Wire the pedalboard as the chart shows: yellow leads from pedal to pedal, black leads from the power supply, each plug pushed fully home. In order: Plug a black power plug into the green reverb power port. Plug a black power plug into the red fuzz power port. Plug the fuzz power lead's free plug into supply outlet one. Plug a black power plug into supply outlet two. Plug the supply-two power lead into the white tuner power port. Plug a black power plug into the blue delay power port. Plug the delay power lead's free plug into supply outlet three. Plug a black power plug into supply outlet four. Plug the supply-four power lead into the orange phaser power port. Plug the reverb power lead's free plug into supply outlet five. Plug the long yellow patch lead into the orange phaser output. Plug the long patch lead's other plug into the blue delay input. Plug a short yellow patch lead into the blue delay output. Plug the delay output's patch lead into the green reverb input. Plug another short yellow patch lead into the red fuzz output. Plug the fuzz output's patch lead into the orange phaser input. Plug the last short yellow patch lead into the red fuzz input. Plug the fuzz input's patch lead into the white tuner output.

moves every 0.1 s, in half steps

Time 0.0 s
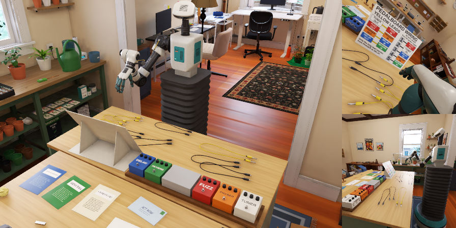C528 R425697706500600500444500417096t515488623i521606624m504606625r487607622l472604602e438710777

R504502501
B500500503
B500500512
R502500499 B500500525
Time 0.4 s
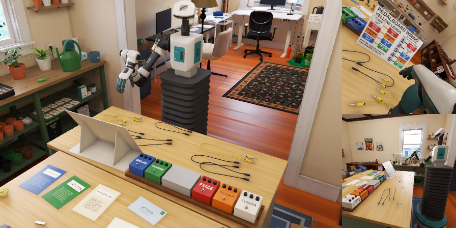C528 R426697705500600500445500416096t515488623i521606624m504606625r487607622l472604602e438710776

B500500539
B500500551
B500500561
B500500569
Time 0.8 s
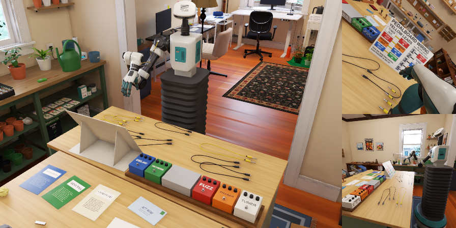C528 R437697692500600500457500410096t515488623i521606624m504606625r487607622l472604602e439710764

B500500576
B500500580
B500500581
B500500583
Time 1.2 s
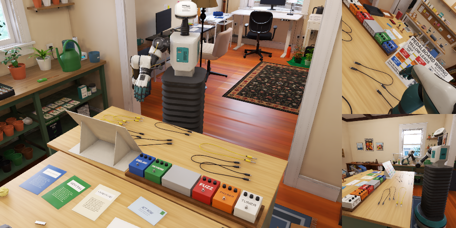C528 R461697673500600500481500402096t515488623i521606624m504606625r487607622l472604602e444710746

B500500579
B500500575
B500500567
B500500559
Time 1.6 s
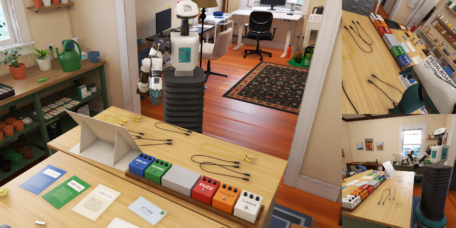C528 R481697663500600500499500400096t515488623i521606624m504606625r487607622l472604602e453710729

B500500547
B500500536
B500500523
B500500510
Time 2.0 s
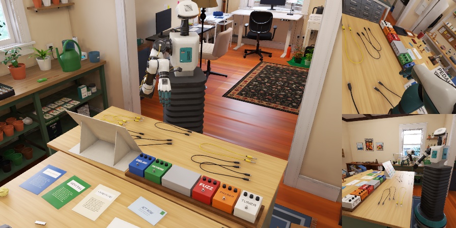C528 R494697658500600500511500401096t515488623i521606624m504606625r487607622l472604602e458710722

hold
hold
hold
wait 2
Rm500499500
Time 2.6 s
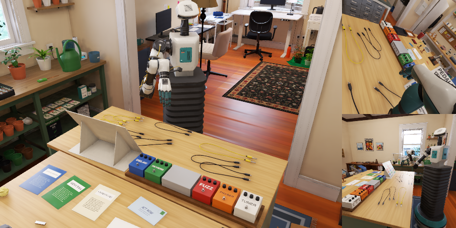C528 R494697659500600500510500401096t515488623i521606624m504606625r487607622l472604602e458710721

Ri498500500m500485500r500492501l500499501
Ri496500500m500453485r500462496l502480507
Ri495500500m501445465r502437471l505448498
Rm502457453r502446450l507437471
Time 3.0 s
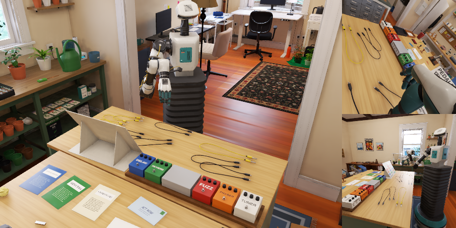C528 R494697659500600500510500401077t515488623i517605624m505554602r488554607l475567607e458710721

Ri498500500m502482464r502473451l505458452
Rr501495472
Rm501499494l500500482
hold
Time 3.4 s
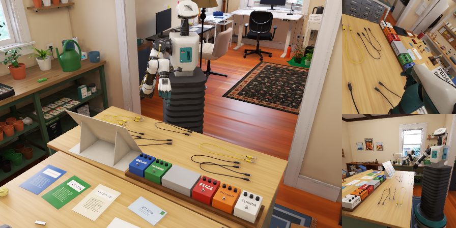C528 R494697659500600500510500401072t515488623i516605624m506544575r490540567l478539561e458710721

Rr500500498l501500498
R504502501r500500499
R508502502499500496500
R511502503498502491500
R515502505499502489500
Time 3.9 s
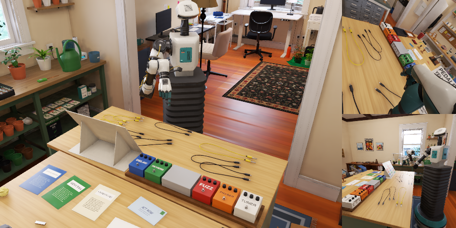C528 R496697659504600500510499400072t515488623i516605624m507544574r490540566l479539560e458710722

R520502504498502485500
R526502504499502481500
R530502505499504477500
R534502506500506473500
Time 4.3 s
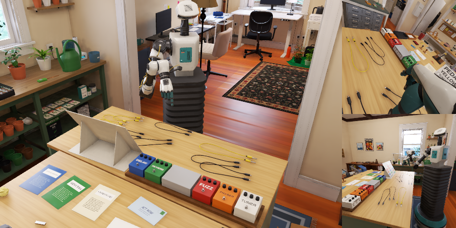C528 R501697659517599499508497400072t515488623i516605624m507544574r490540566l479539560e458711723

R537500509501506469500
R538496512502506465500
R542494515504506459500
R545492516507508456500
